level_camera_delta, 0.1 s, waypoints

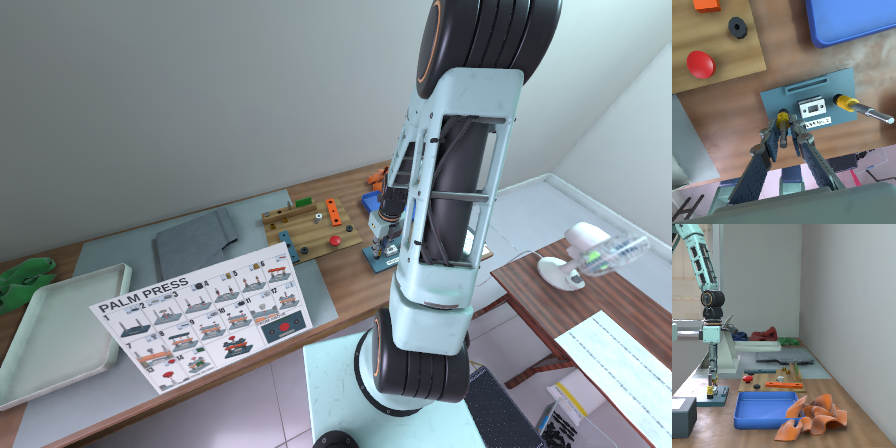R 151 654 420, 0 100 0, 92 0 40, 19. Base. Camera 736, 0 78 63, 100 0 0

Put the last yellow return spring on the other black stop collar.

R500503500500500500481 B500500500
